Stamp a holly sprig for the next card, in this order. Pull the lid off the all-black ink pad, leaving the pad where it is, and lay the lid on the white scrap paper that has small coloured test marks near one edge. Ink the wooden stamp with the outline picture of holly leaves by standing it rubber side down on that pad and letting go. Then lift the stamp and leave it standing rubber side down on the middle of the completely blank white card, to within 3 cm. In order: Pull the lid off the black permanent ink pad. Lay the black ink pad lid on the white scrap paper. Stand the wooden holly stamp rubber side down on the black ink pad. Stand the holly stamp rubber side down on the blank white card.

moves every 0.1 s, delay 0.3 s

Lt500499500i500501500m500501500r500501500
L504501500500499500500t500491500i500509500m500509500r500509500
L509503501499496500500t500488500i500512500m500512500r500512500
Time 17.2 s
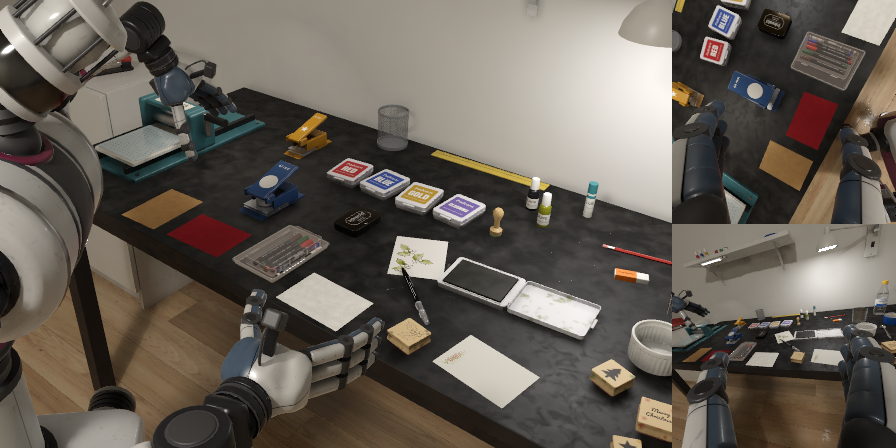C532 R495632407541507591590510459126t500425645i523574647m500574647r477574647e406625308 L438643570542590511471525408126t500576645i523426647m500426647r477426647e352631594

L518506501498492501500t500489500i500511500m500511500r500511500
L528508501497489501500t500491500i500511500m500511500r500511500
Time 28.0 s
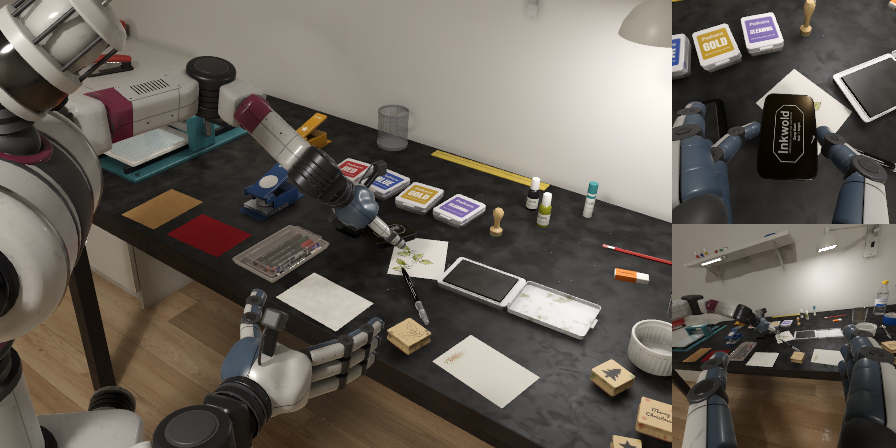C532 R495632407541507591590510459126t500425645i523574647m500574647r477574647e406625308 L528683538559573534544506411062t500546645i523409638m500466646r477409638e440623577

L521499451499517501500i500501501
L522500452499517501500i500500499
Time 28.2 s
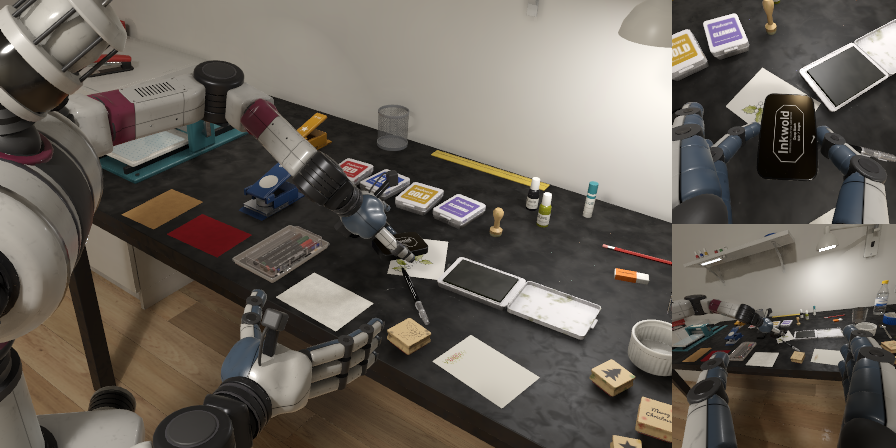C532 R495632407541507591590510459126t500425645i523574647m500574647r477574647e406625308 L533683528563573526532507405062t500546645i523409639m500466646r477409639e445624573

L521502453499518501500i500501501
L519501454499518501500e515504476
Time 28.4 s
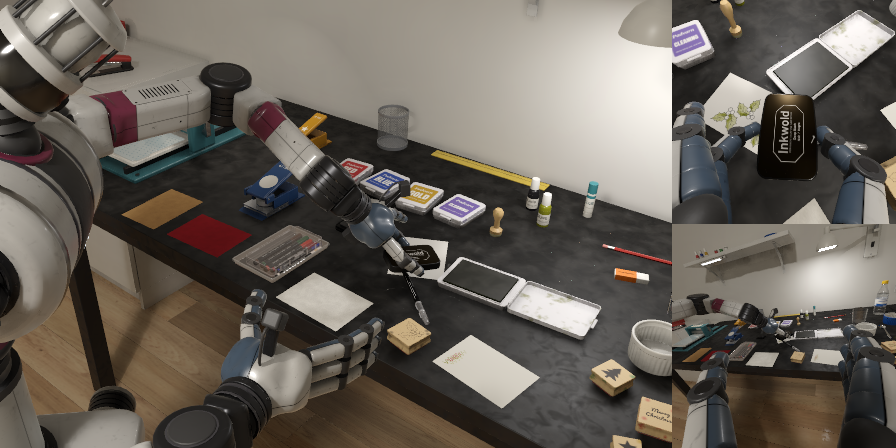C532 R495632407541507591590510459126t500425645i523574647m500574647r477574647e406625308 L537683517565574518519507402062t500546645i523410639m500466646r477407637e449624568

L519500455500518501500e514504474
L521500453500518501500i500500499e515503470
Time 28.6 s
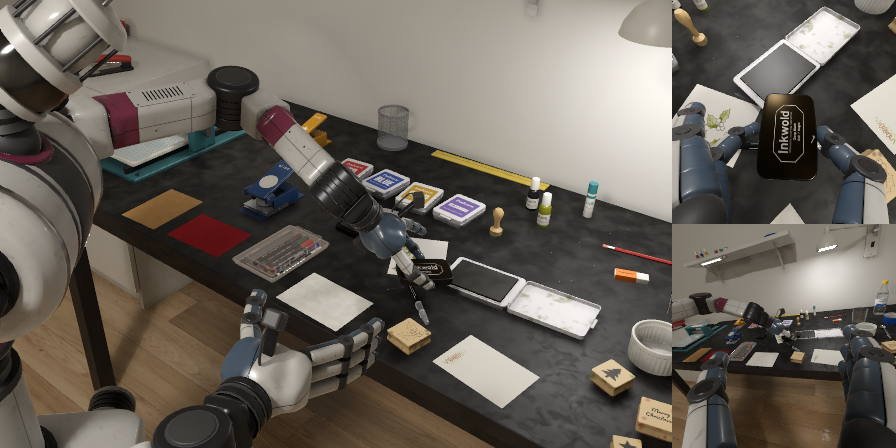C532 R495632407541507591590510459126t500425645i523574647m500574647r477574647e406625308 L542683506566575509507506400062t500546645i523410639m500466646r477407637e453623562

L522500452499517501500e515503466
L521501451499517501500e514505464
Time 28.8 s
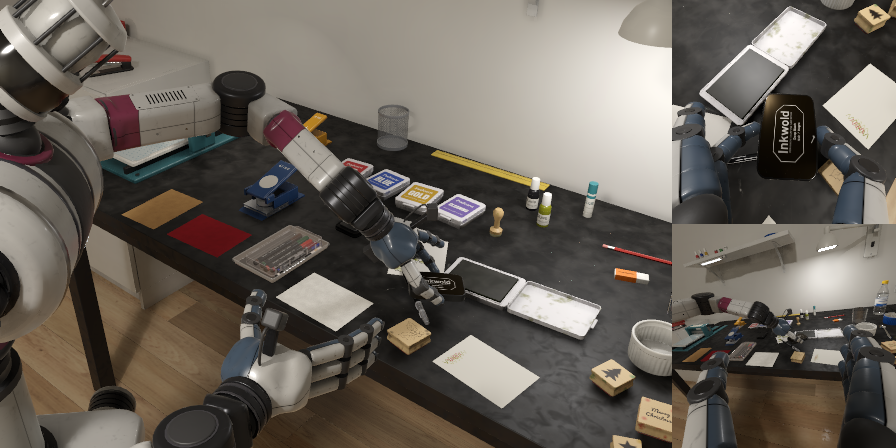C532 R495632407541507591590510459126t500425645i523574647m500574647r477574647e406625308 L546683496565576500493506400062t500546645i523410639m500466646r477407637e457624557

L520502453499518501500i500501500e512507463
L517508459499517501500
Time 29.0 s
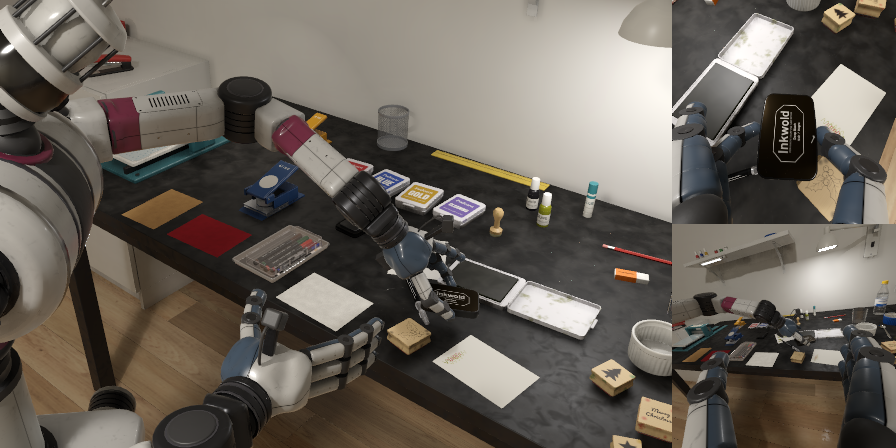C532 R495632407541507591590510459126t500425645i523574647m500574647r477574647e406625308 L551683486564576492480506402062t500546645i523411639m500466646r477407637e460624550

L515516468499515500500
L511523480500513500500
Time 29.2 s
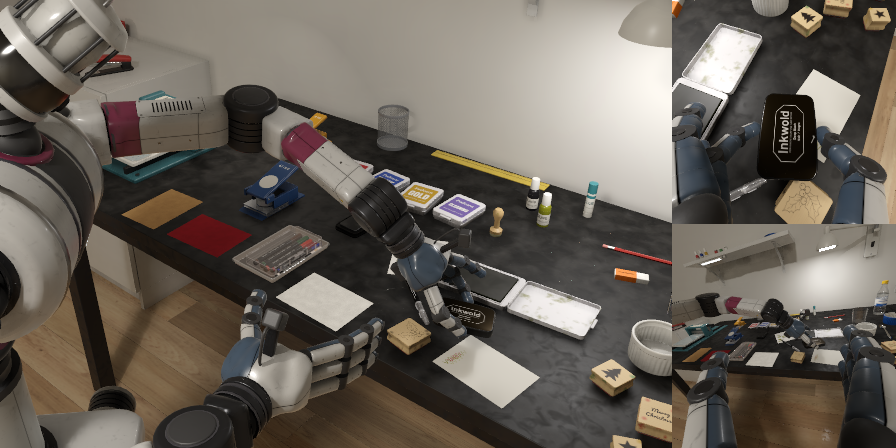C532 R495632407541507591590510459126t500425645i523574647m500574647r477574647e406625308 L556683475562577483467505406062t500546645i523410638m500466646r477407637e463625542

L506524489500509500500
L502519496500505500500
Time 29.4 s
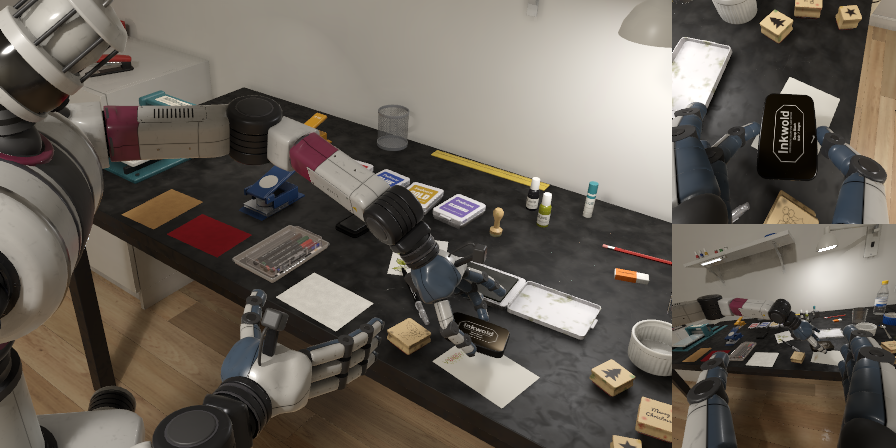C532 R495632407541507591590510459126t500425645i523574647m500574647r477574647e406625308 L560686466558578475456505410062t500546645i523411639m500466646r477407637e466627534

L501512499t500497500m500504500r500499499
L501506500t500499500m500501500
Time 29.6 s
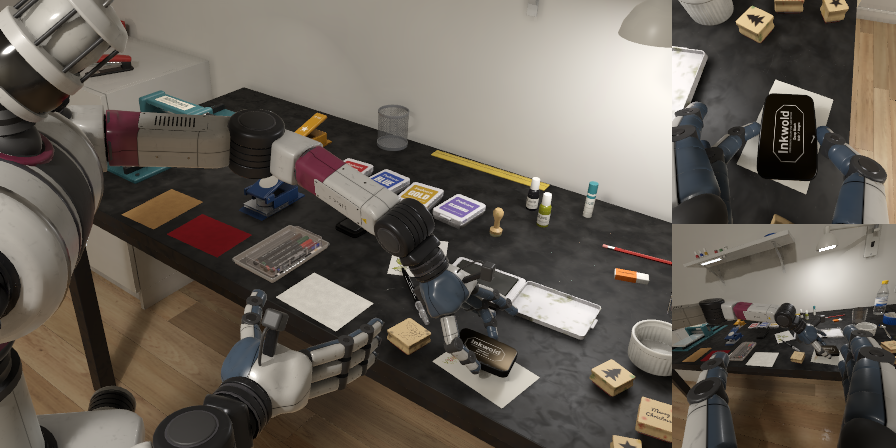C532 R495632407541508591590510459126t500425645i523574647m500574647r477574647e406625308 L562691462556578470448505415062t500546645i523412639m500466646r477407637e467631528

L500504499t500501500m500499500r500499500
Lt500503500m500498500r500499499
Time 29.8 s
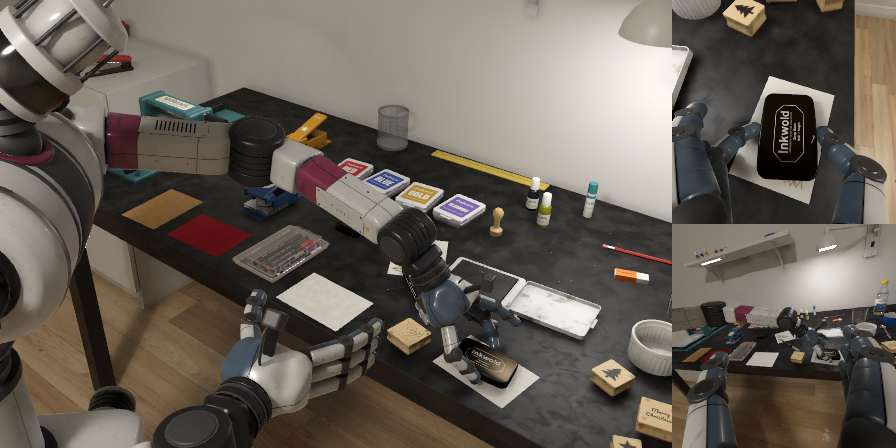C532 R495632407541507591590510459126t500425645i523574647m500574647r477574647e406625308 L562694462555578469446505416062t500546645i523412639m500466646r477407637e467634526

Lt500504500m500497500
Lt500506500i500499499m500495500r500498499
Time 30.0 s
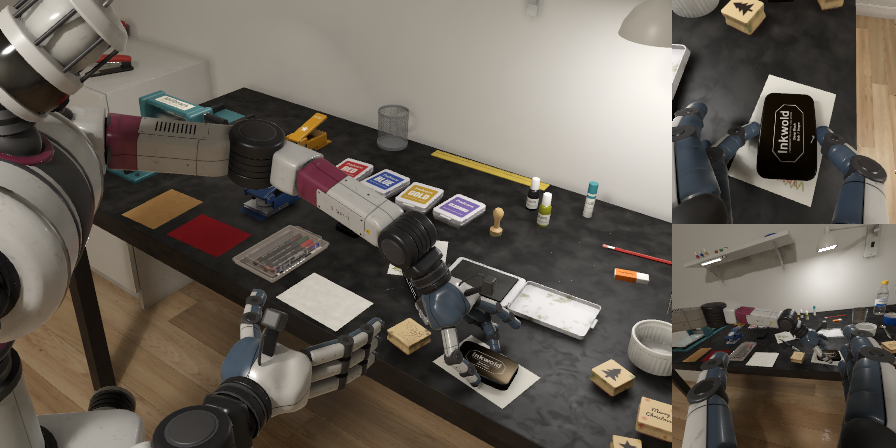C532 R495631407541507591590510459126t500425645i523574647m500574647r477574647e406625308 L562695462555578469446504416063t500546645i523412639m500465647r477408638e467635526

Lt500511500i500493496m500487500r500494496
Lt500513500i500492495m500489500r500493494
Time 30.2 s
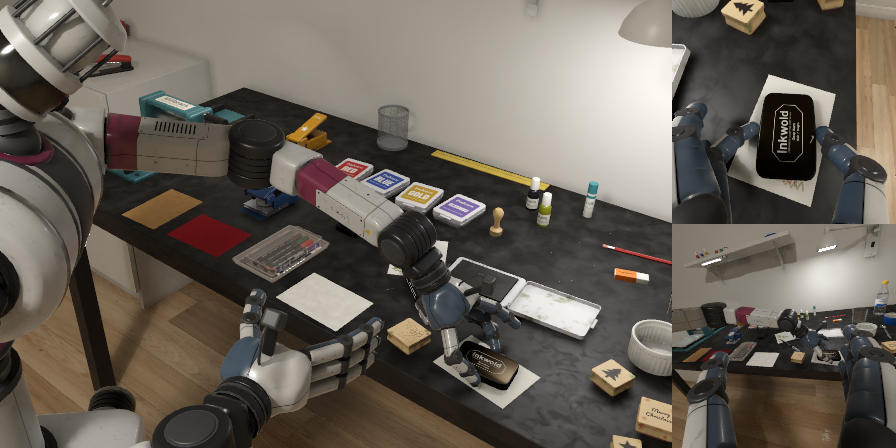C532 R495632407541507591591510459126t500425645i523574647m500574647r477574647e406625308 L562695462555577469446504416065t500546645i523412639m500464647r477408638e467635525

Lt500512499i500492495r500493494
L500500500t500510499i500492494r500496497
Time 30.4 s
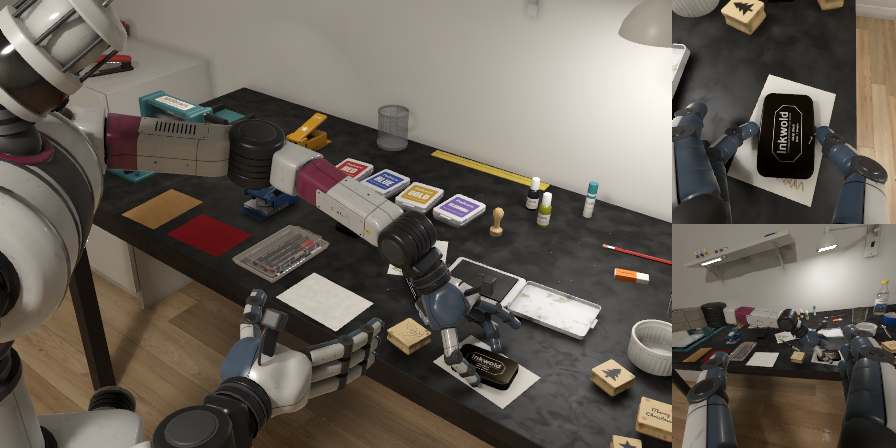C532 R495632407541507591590510459126t500425645i523574647m500574647r477574647e406625308 L562695462555577468446504416068t500547645i523412639m500461647r477406637e467635526

L500493499i500493495
L499482500i500495496r500496496
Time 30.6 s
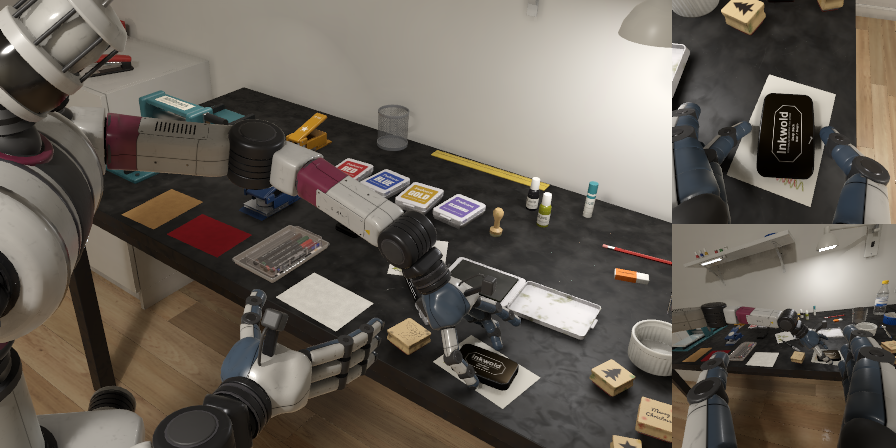C532 R495632407541507591590510459126t500425645i523574647m500574647r477574647e406625308 L562695462555577468446504416083t500554645i523406635m500453647r477403634e467635526

L492473504500502499500t500496500r500497497
L484472510499504499500t500489501i500499499m500501500
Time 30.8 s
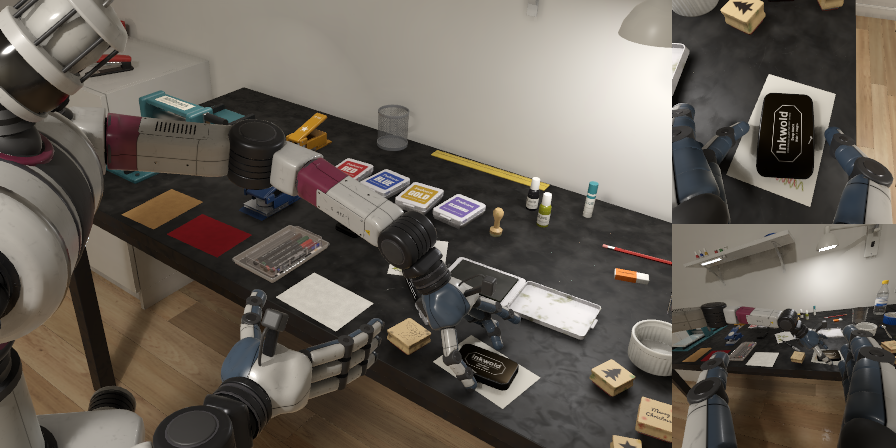C532 R495632407541507591590511459126t500425645i523574647m500574647r477574647e406625308 L562695461555578468446504416090t500559645i523401632m500452647r477401633e467635526

L475479517498507498500t500490501i500501500m500505500r500499499
L467486521497510497500t500494501i500499499m500501500r500499499
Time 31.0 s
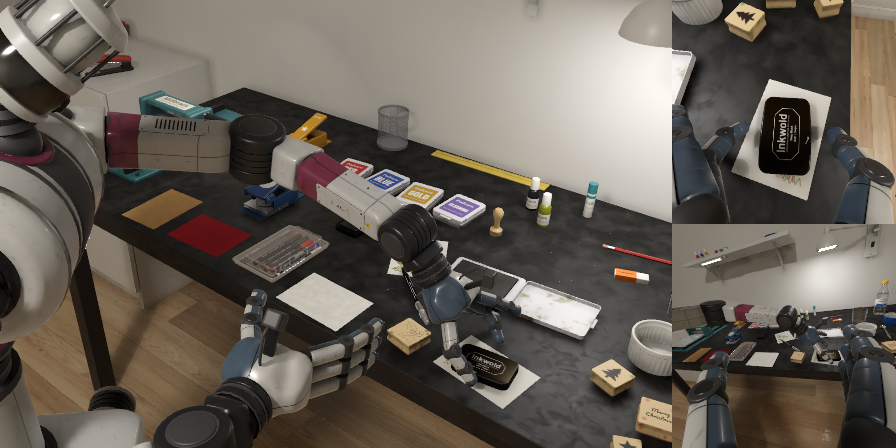C532 R495632407541507591591510459126t500425645i523574647m500574647r477574647e406625308 L561690461555577469446505416092t500561644i523398630m500452647r477400631e467633526

L462492524497513496500t500496500
L460497526497514495500
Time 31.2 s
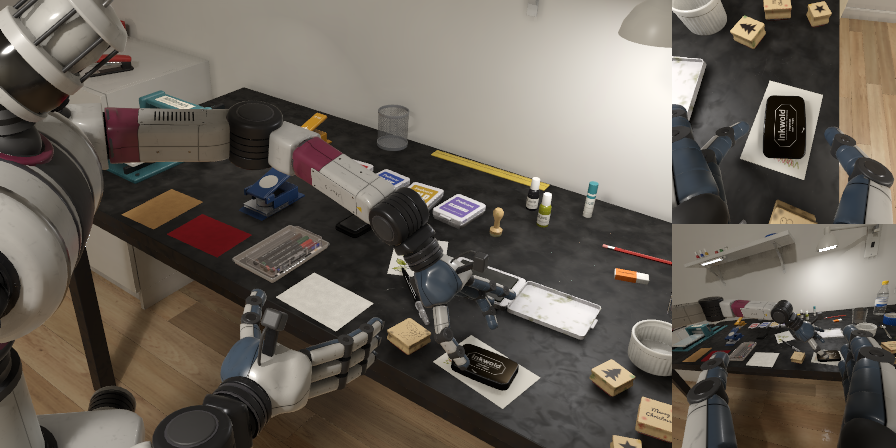C532 R495631407541507591591510459126t500425645i523574647m500574647r477574647e406625308 L557684464555576466443505418086t500555645i523398629m500452647r477398630e466629533

L461502525497513496500t500501500m500501500e473509548
L465505522497512497500t500498500i500503502m500507500r500502502
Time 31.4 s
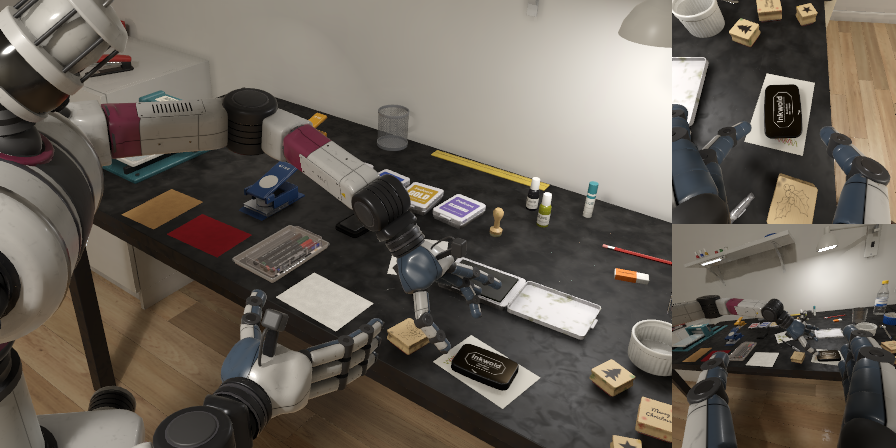C532 R495632407541507591591510459126t500425645i523574647m500574647r477574647e406625308 L550681468554574460437505423080t500552645i523398629m500454647r477398629e463627544

L474506517498508498500t500499500i500501501m500501500r500500501
L483506512498505499500t500498500m500498500
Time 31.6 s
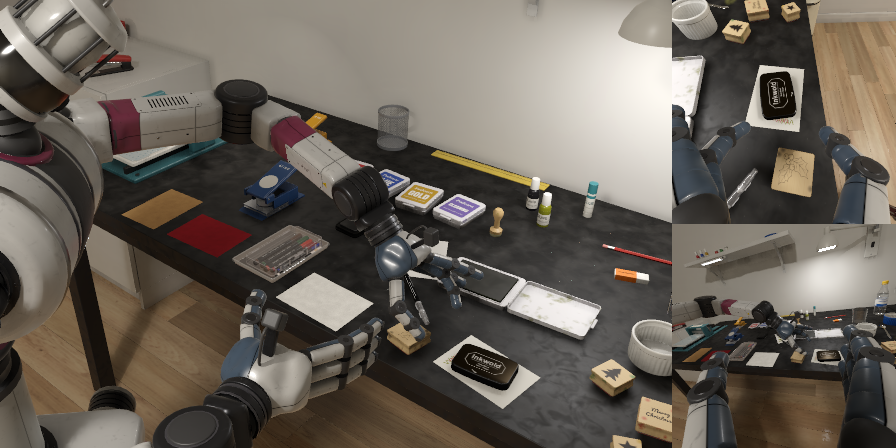C532 R495632407541507591591510459126t500425645i523574647m500574647r477574647e406625308 L541681474553571454430507429080t500551645i523397628m500453647r477398629e457627555

L491504506
hold
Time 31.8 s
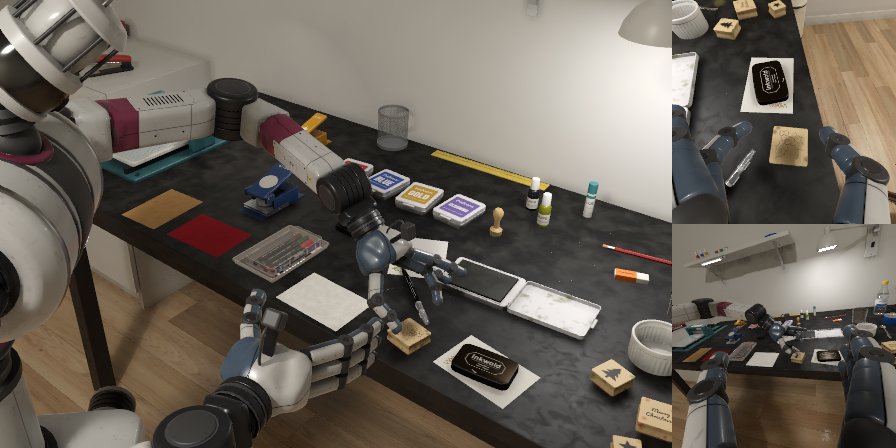C532 R495631407541507591591510459126t500425645i523574647m500574647r477574647e406625308 L534682478551569448425507435077t500551645i523398630m500456647r477398630e452629564

Lr500498498
Lr500498498
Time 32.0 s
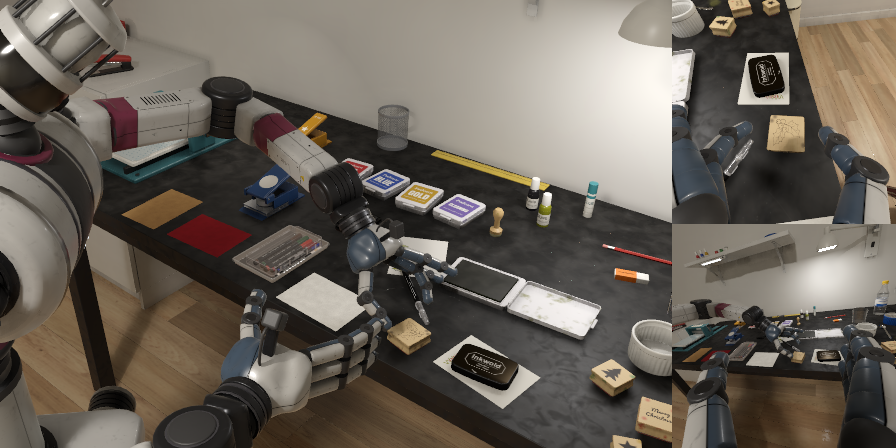C532 R495632407541507591591510459126t500425645i523574647m500574647r477574647e406625308 L531683480550568446423507437078t500550645i523398629m500455647r477398630e449630568

L501502499
L502507497
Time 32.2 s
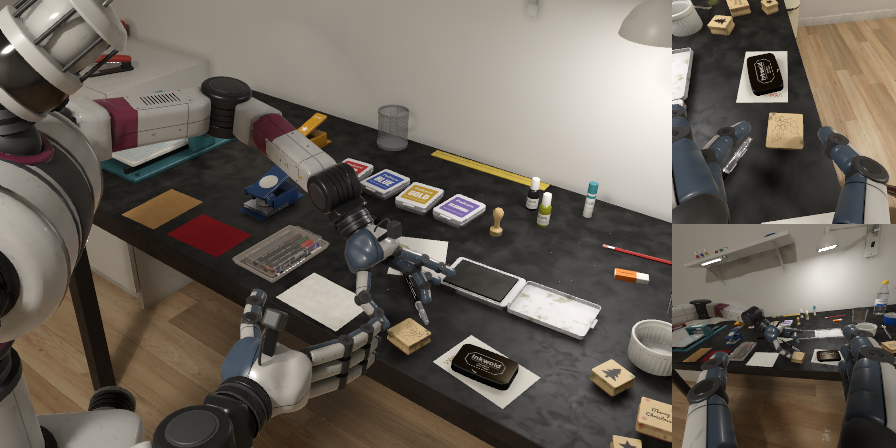C532 R495632407541507591591510459126t500425645i523574647m500574647r477574647e406625308 L531683480550568446423507437079t500550645i523398629m500453647r477399631e448630569

L504514496r500497497
L505518496r500497497
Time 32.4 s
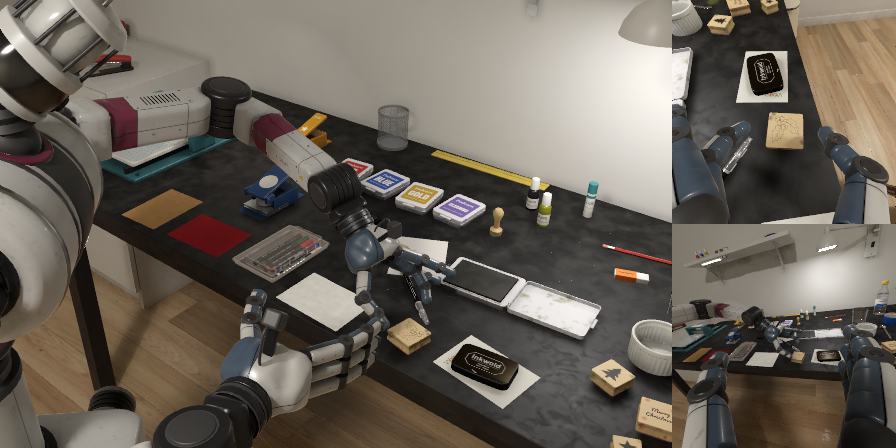C532 R495632407541507591591510459126t500425645i523574647m500574647r477574647e406625308 L531683480550568446423507437079t500550645i523398629m500453647r477399631e448630569

L505518497
L502515498
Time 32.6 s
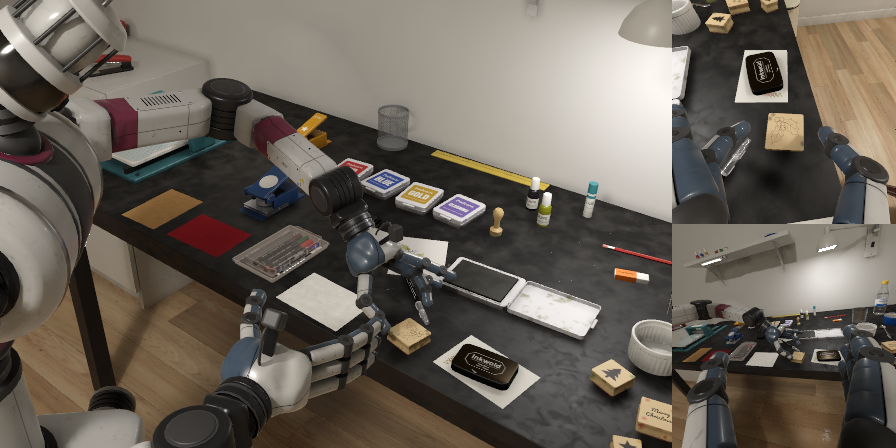C532 R495632407541507591590510459126t500425645i523574647m500574647r477574647e406625308 L531685479550568446423507437079t500550645i523398629m500453647r477399631e448631568

L501511500t500496500m500504500r500498498
L500506500t500488500m500512500
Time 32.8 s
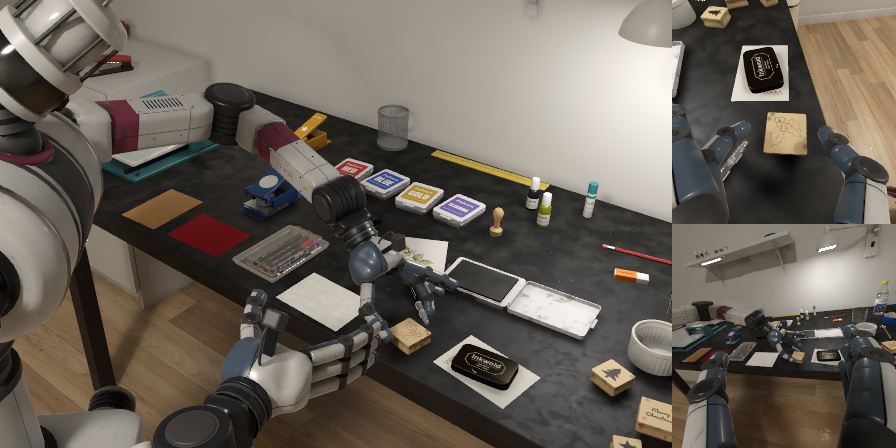C532 R495632407541507591590510459126t500425645i523574647m500574647r477574647e406625308 L532689478550568446423507437079t500550645i523398629m500453647r477399631e449633566

L500503500
Lm500512500
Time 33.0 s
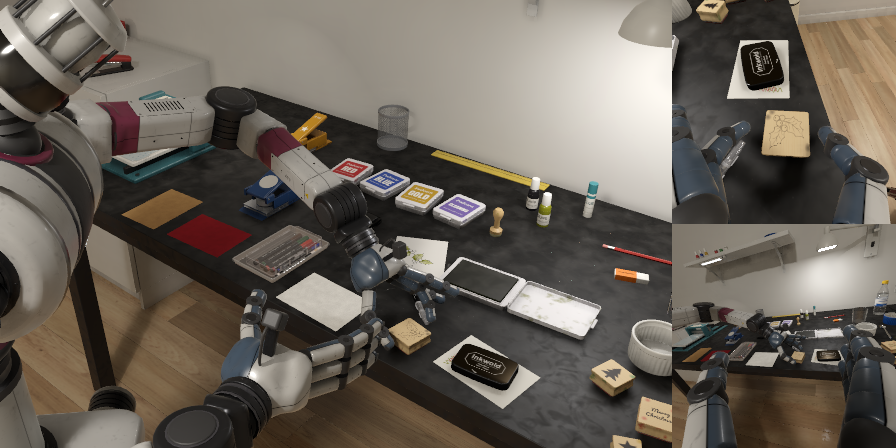C532 R495632407541507591590510459126t500425645i523574647m500574647r477574647e406625308 L533692478550568446423507437079t500550645i523398629m500453647r477399631e450634565

L500501500t500492500m500511500
Lt500489500m500505500
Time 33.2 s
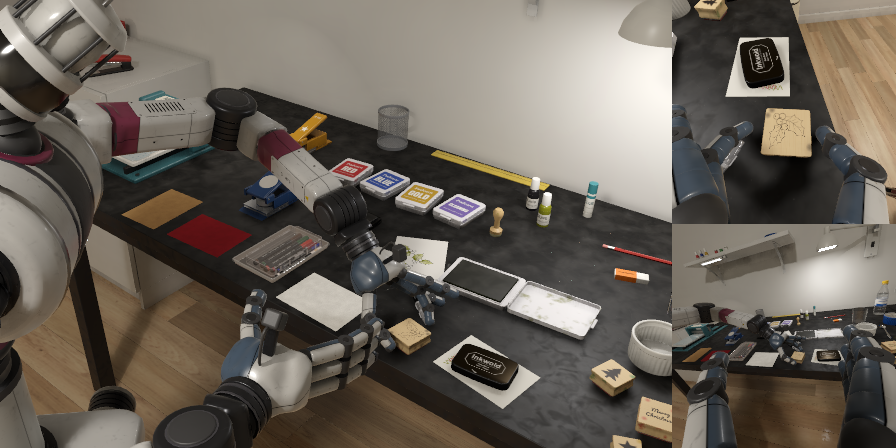C532 R495632407541507591590510459126t500425645i523574647m500574647r477574647e406625308 L533693478550568446423507437068t500545645i523398629m500459647r477400631e450635565

Lt500495500m500505500
L500499500t500499499m500504499
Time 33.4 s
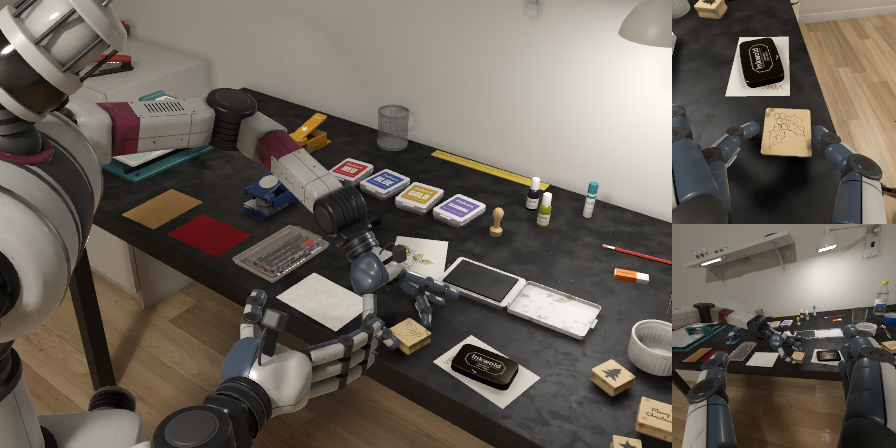C532 R495632407541507591590510459126t500425645i523574647m500574647r477574647e406625308 L533694478550568446423507437057t500540645i523398629m500465647r477400632e450635565

L500492499t500498499i500503503m500512498r500499499
L500484499t500494498i500506505m500516496r500503503
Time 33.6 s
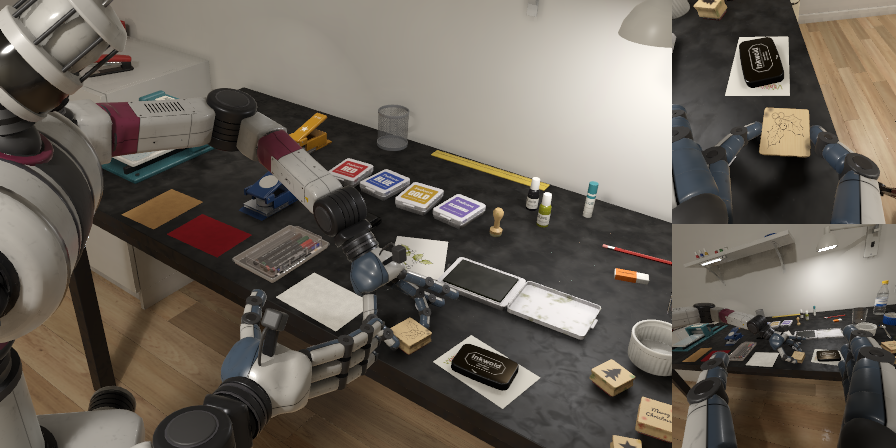C532 R495632407541507591590510459126t500425645i523574647m500574647r477574647e406625308 L533694478550568446423507437051t500536646i523398629m500468647r477400632e450635565

L500478499t500492498r500506505
L500479499t500489498i500506505r500507506
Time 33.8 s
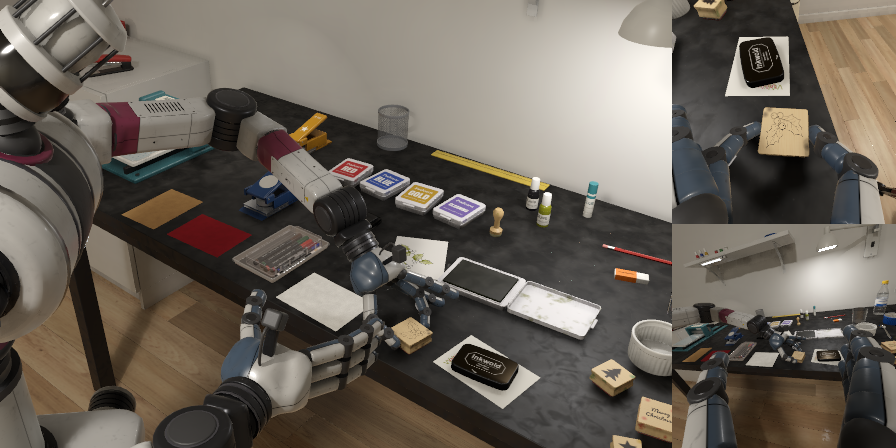C532 R495632407541507591590510459126t500425645i523574647m500574647r477574647e406625308 L533693478550568446423507437051t500537645i523398629m500468647r477400632e450635565

L500487500i500506505m500513497r500507505
Li500507505
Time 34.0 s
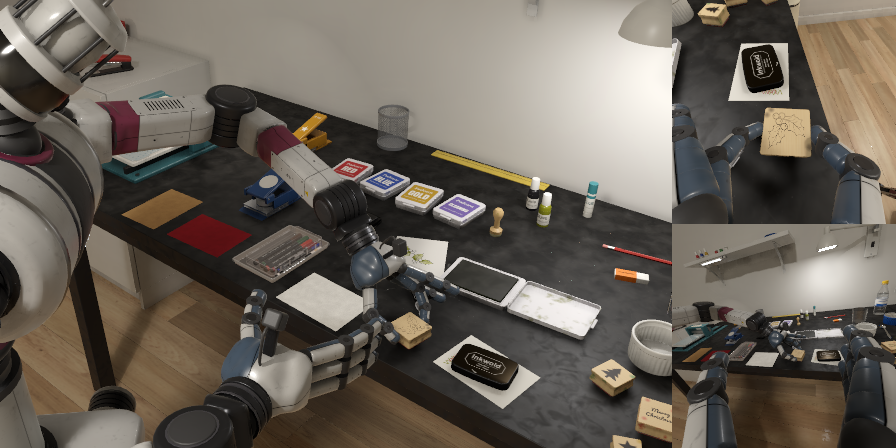C532 R495632407541507591591510459126t500425645i523574647m500574647r477574647e406625308 L533689478550568446423507437049t500538645i523401632m500470647r477402633e450634566

Lr500504503
Li500504503r500505503
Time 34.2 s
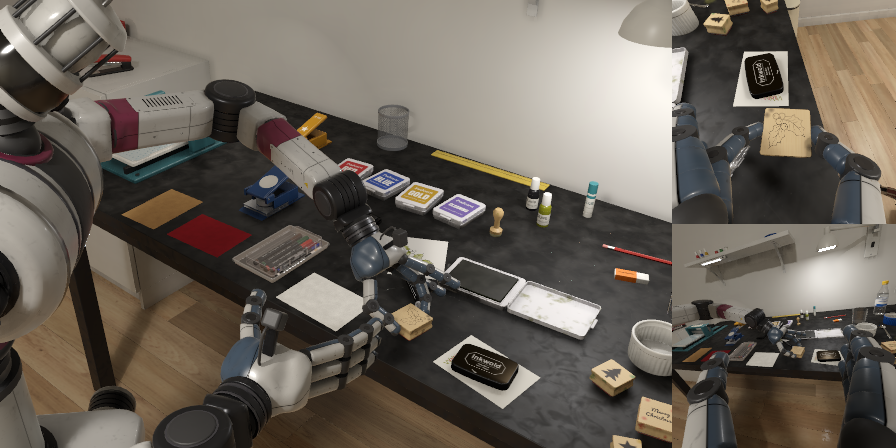C532 R495631407541507591591510459126t500425645i523574647m500574647r477574647e406625308 L533685478550568446423507437049t500537645i523404635m500470646r477406637e450631566

L499499502i500505503
L498499512r500502501
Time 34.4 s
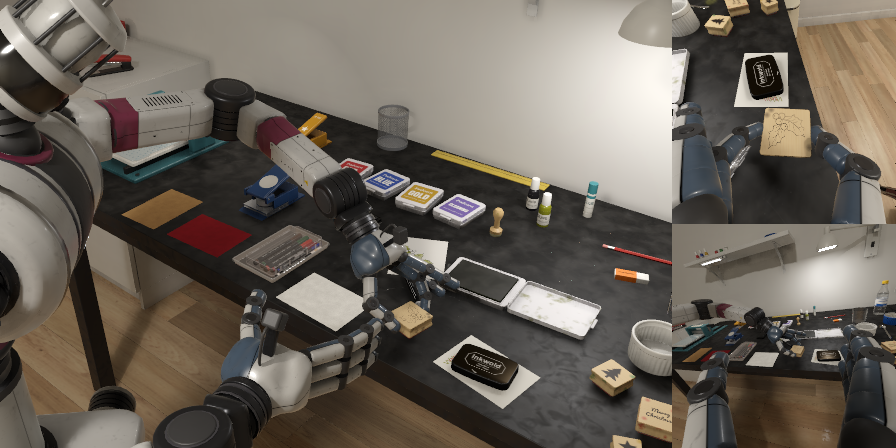C532 R495632407541507591590510459126t500425645i523574647m500574647r477574647e406625308 L533685478550568446423507437049t500537645i523408638m500470646r477409639e450630566

L496499524500499500500i500502501r500502501e487502516
L492498537500498500500i500502501r500503502e479501524
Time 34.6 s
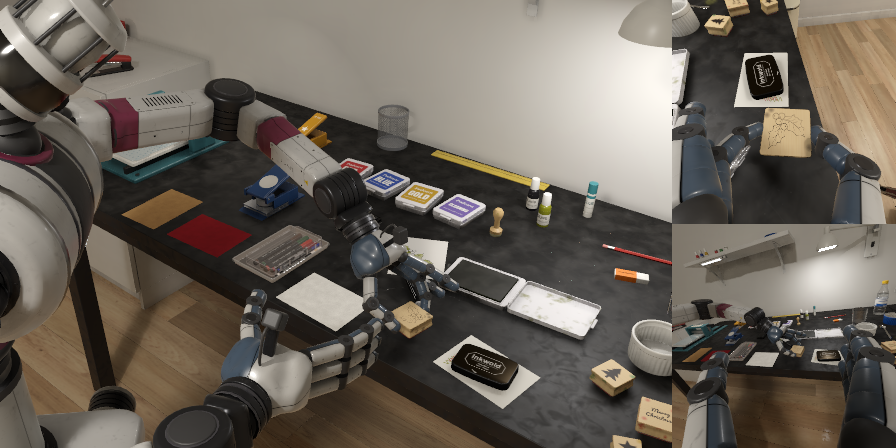C532 R495632407541507591591510459126t500425645i523574647m500574647r477574647e406625308 L533685478550568446423507437049t500537645i523410639m500470647r477412641e450630566

L490497545500497501500i500503501e474498528
L490496549500497500500
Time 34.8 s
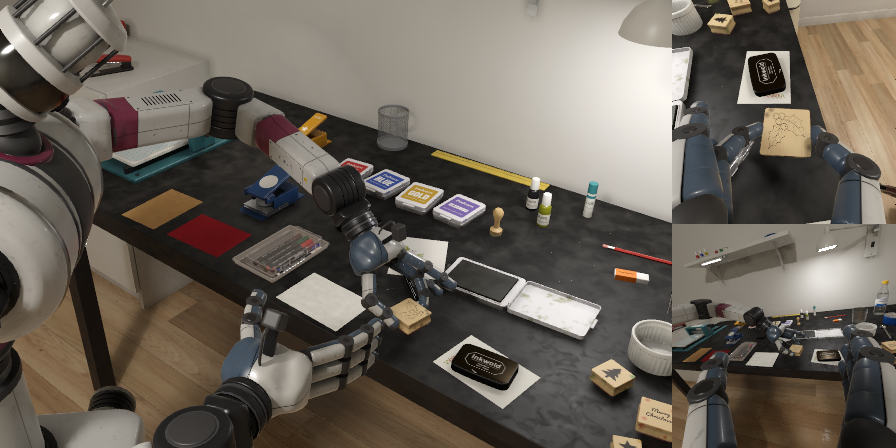C532 R495632407541507591591510459126t500425645i523574647m500574647r477574647e406625308 L532684481550568446423507437049t500537645i523414642m500470647r477414641e449630568

L491498550500498500500i500503502r500501500
L491499551500498500500i500504502r500499499
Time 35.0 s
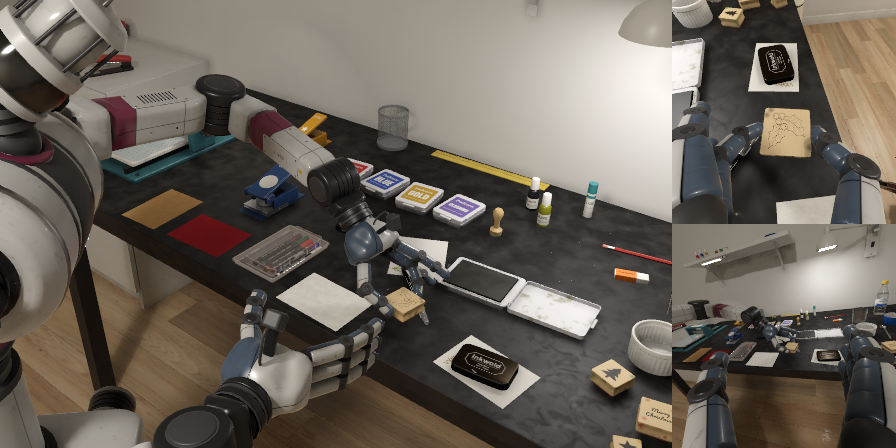C532 R495632407541507591591510459126t500425645i523574647m500574647r477574647e406625308 L530684490551568447424507435049t500537645i523414642m500470647r477415642e444631573

R500500500 L491498552500498501500
L490497552500497501500i500501500r500502501
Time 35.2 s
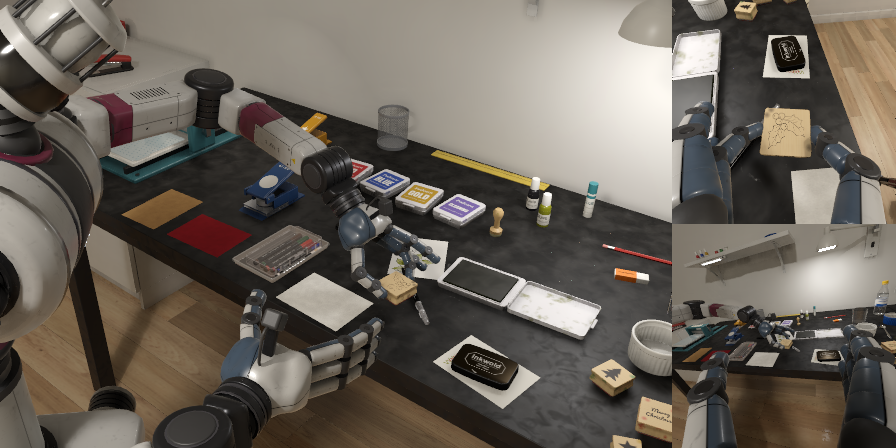C532 R495632407541507591591510459126t500425645i523574647m500574647r477574647e406625308 L528683501552568449426507434049t500537645i523417643m500470647r477416643e438630579

L491497551500497500500i500501500
L492498550500497500500i500502500
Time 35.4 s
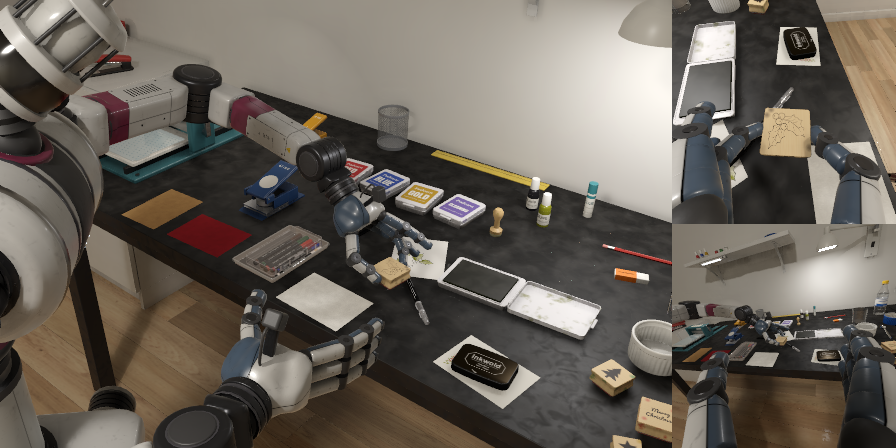C532 R495632407541507591591510459126t500425645i523574647m500574647r477574647e406625308 L526683512553568449427507432049t500537645i523419644m500470647r477417643e431629584

L493498550
L491499550500498500500
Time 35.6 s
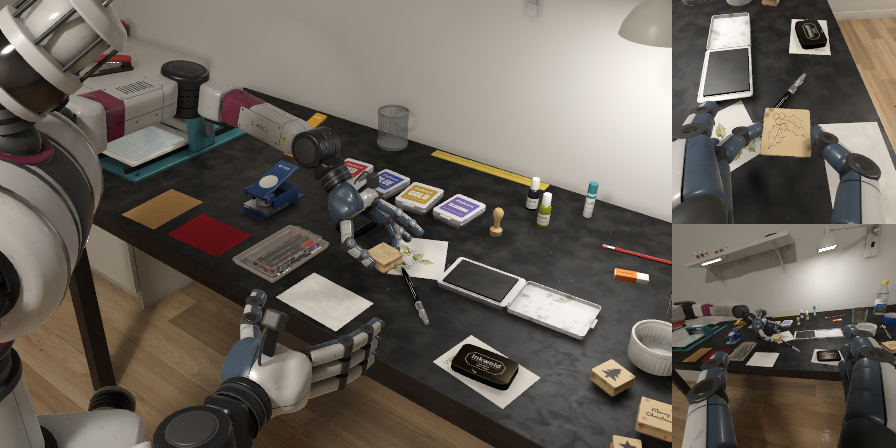C532 R495632407541507591591510459126t500425645i523574647m500574647r477574647e406625308 L523682523554568450428507431049t500537645i523420644m500470647r477417643e425629588

L490500550500497500500
L489501550500497500500
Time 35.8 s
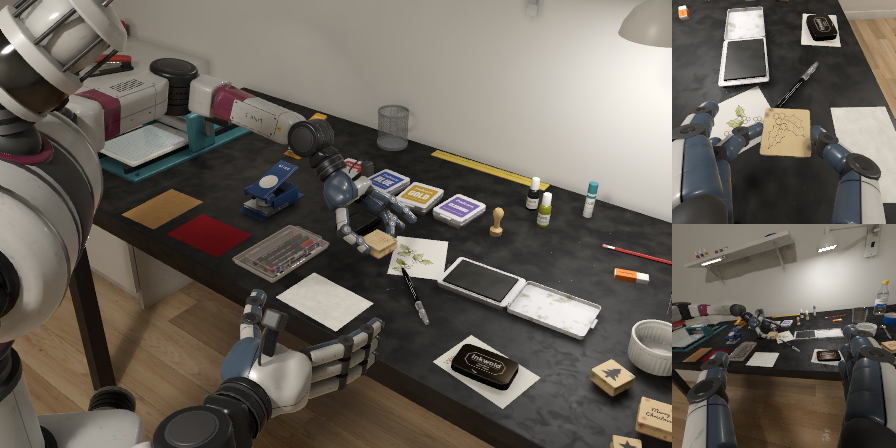C532 R495632407541507591591510459126t500425645i523574647m500574647r477574647e406625308 L522682534555568451430507429049t500537645i523422645m500470647r477418644e418628591

L490502548500497500500
L492506547501497500500
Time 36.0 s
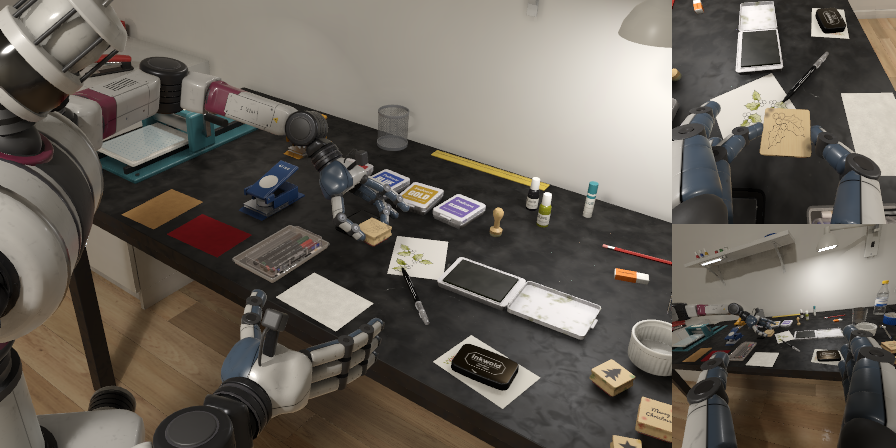C532 R495632407541507591591510459126t500425645i523574647m500574647r477574647e406625308 L519681545556568452431507428049t500537645i523422645m500470647r477419644e413628594

L494510544501497501500
L496514531
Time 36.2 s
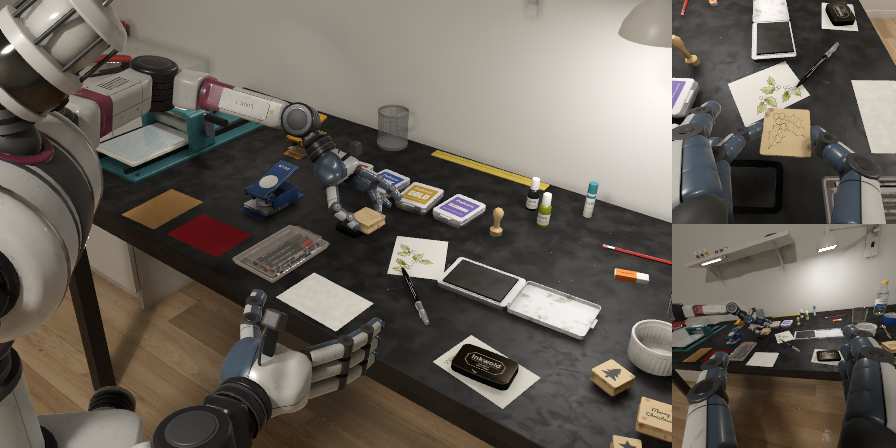C532 R495632407541507591591510459126t500425645i523574647m500574647r477574647e406625308 L517682555557568453432507427049t500537645i523422645m500470647r477419644e408628596

L498516517500499500500
L499514508
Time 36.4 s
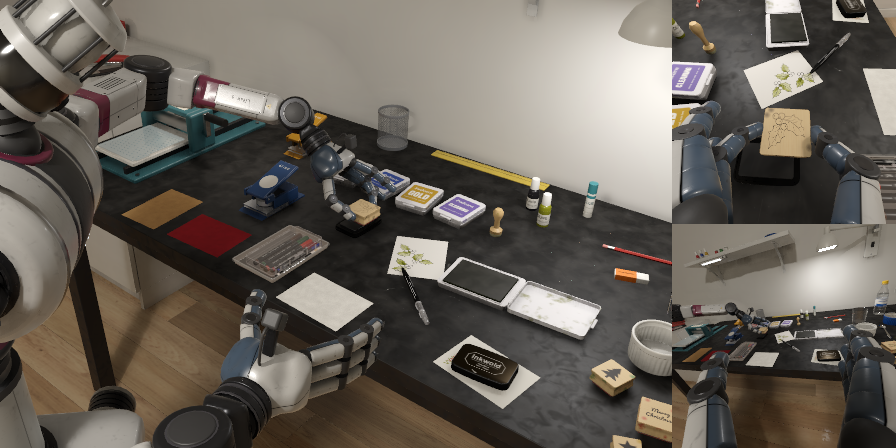C532 R495632407541507591591510459126t500425645i523574647m500574647r477574647e406625308 L515683565558568455434507425049t500537645i523422645m500470647r477419644e404628597

L500510504t500492499m500510498
L500506501t500497500m500504500
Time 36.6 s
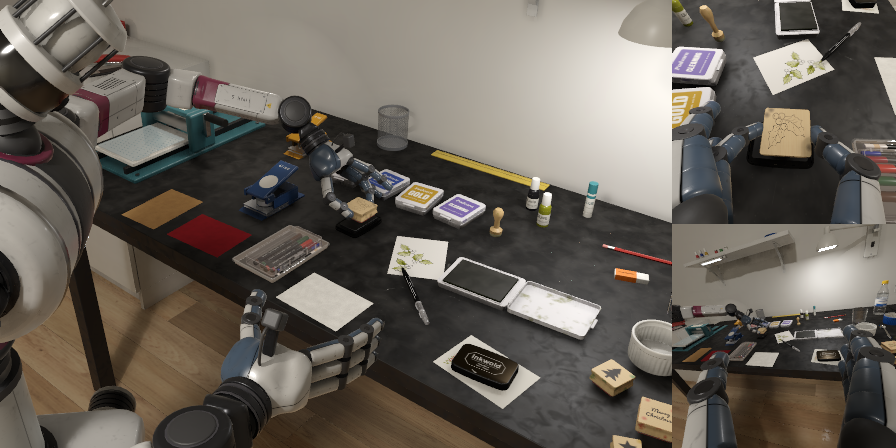C532 R495632407541507591590510459126t500425645i523574647m500574647r477574647e406625308 L514686571558568455435507425049t500537645i523422645m500470647r477419644e403629597

L500504500t500501500m500499500
Lt500502500m500498500
